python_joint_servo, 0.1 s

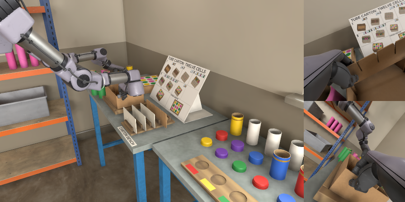R joints 33 -10 48 63 -68 -91, 572 47 874, 13 53 -84, 20 81 55, 0, tips 13 32 124, 20 46 123, 5 47 123, -12 43 56, -28 40 51. L joints 38 3 52 32 -51 -19, 690 213 895, 7 -30 -95, -97 19 -13, 0, tips 14 -42 122, 21 -54 123, 5 -54 123, -12 -45 58, -27 -39 52. Torso joints 558. Base. Camera -69 -1011 1374, 58 71 -40, 76 -64 -4
right.servo_j([0.582, -0.182, 0.833, 1.106, -1.182, -1.594])
right.gripper.move(0.000)
right.move_thumb(0.013, 0.032, 0.124)
right.move_index(0.020, 0.046, 0.123)
right.move_middle(0.005, 0.047, 0.123)
right.move_ring(-0.012, 0.043, 0.056)
right.move_little(-0.028, 0.040, 0.051)
left.servo_j([0.657, 0.058, 0.910, 0.550, -0.887, -0.333])
left.gripper.move(0.000)
left.move_thumb(0.014, -0.042, 0.122)
left.move_index(0.021, -0.054, 0.123)
left.move_middle(0.005, -0.054, 0.123)
left.move_ring(-0.012, -0.045, 0.058)
left.move_little(-0.027, -0.039, 0.052)
torso.move(0.558)
base.move(0.000, 0.000, 0.000)

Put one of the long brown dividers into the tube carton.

right.servo_j([0.637, -0.203, 0.711, 1.168, -1.142, -1.671])
right.move_thumb(0.019, 0.067, 0.110)
right.move_index(0.020, 0.038, 0.118)
right.move_middle(0.005, 0.039, 0.117)
right.move_ring(-0.012, 0.042, 0.056)
right.move_little(-0.027, 0.040, 0.051)
left.servo_j([0.646, 0.046, 0.944, 0.548, -0.863, -0.351])
left.move_thumb(0.019, -0.065, 0.110)
left.move_index(0.020, -0.044, 0.119)
left.move_middle(0.005, -0.044, 0.118)
left.move_ring(-0.012, -0.044, 0.057)
left.move_little(-0.027, -0.040, 0.051)
